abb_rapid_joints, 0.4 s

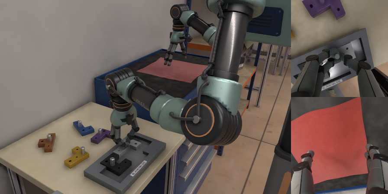R joints 27 0 87 0 -115 -90, 544 -237 1033, 0 0 -100, 0 100 0, 126, tips 0 -75 146, 12 74 147, -12 74 147. L joints -17 26 112 32 -87 85, 346 310 905, 7 -14 -99, -26 -96 11, 0, tips 0 7 145, 12 -14 147, -12 -2 145. Torso joints 886. Base. Camera -180 801 1416, 60 -67 -43, -74 -67 2
T_ROB_R: MoveAbsJ [27.3,0.0,87.5,-0.1,-114.7,-90.0], vmax, fine, tool0;
T_ROB_R: g_MoveTo 126.1;
T_ROB_R: Set_thumb [0.0,-74.9,145.6];
T_ROB_R: Set_index [11.5,73.6,146.7];
T_ROB_R: Set_middle [-11.5,73.6,146.7];
T_ROB_L: MoveAbsJ [-17.1,26.5,111.6,32.3,-87.1,84.8], vmax, fine, tool0;
T_ROB_L: g_MoveTo 0.0;
T_ROB_L: Set_thumb [0.0,7.3,144.7];
T_ROB_L: Set_index [11.5,-13.6,146.8];
T_ROB_L: Set_middle [-11.5,-2.1,145.3];
Set_torso [885.6];
Set_base [0.0,0.0,0.0];

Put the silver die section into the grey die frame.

T_ROB_R: MoveAbsJ [27.3,0.0,87.4,-0.1,-114.7,-90.0], vmax, fine, tool0;
T_ROB_L: MoveAbsJ [-17.1,26.4,111.4,32.3,-87.1,84.8], vmax, fine, tool0;
T_ROB_L: g_MoveTo 15.5;
T_ROB_L: Set_thumb [0.0,17.8,144.8];
T_ROB_L: Set_index [11.5,-23.1,146.9];
T_ROB_L: Set_middle [-11.5,-16.6,145.9];
Set_base [0.0,-0.1,0.0];
